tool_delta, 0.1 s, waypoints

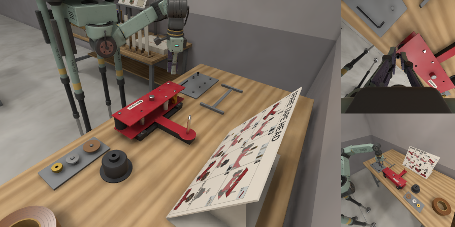R 30 372 805, 0 100 1, 20 1 -98, 11. Base. Camera 522, 3 61 79, 100 -5 0

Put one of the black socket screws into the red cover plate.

R469531499499500500489
